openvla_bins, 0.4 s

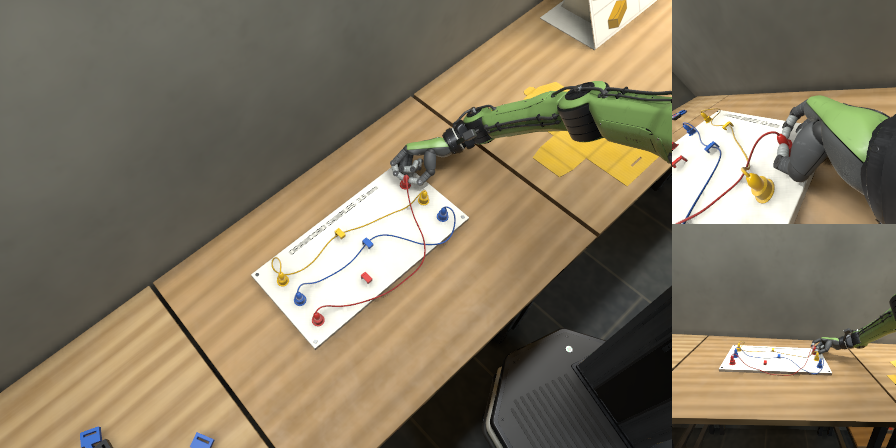R 167 -98 1294, -40 90 17, -85 -43 31, 2, tips 19 35 106, 22 59 108, 7 45 63, -10 43 55. Base. Camera 1104, -6 -50 -86

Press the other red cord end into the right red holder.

128 128 128 128 128 128 0 128 128 128 128 127 127 128 128 128 128 128 128 128 128 128
